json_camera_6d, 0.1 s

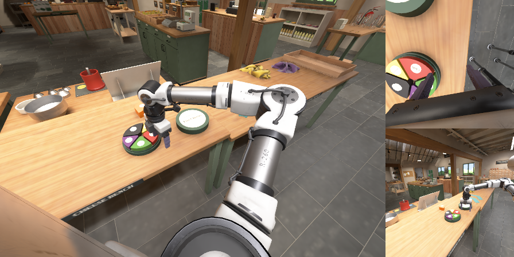R -135 45 616, -1 71 71, 69 52 -50, 79. Base. Head 21 45. Camera 574, 0 -71 -71
{"arm": {"position": [-0.135, 0.045, 0.616], "rotation": [0.722, -0.484, 0.495, 0.692, 0.518, -0.503], "gripper": 0.079}, "base": [0.000, 0.000, 0.000], "head": [0.366, 0.786]}

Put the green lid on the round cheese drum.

{"arm": {"position": [-0.131, 0.038, 0.623], "rotation": [0.710, -0.514, 0.482, 0.705, 0.505, -0.499], "gripper": 0.110}, "base": [0.000, 0.000, 0.000], "head": [0.365, 0.787]}
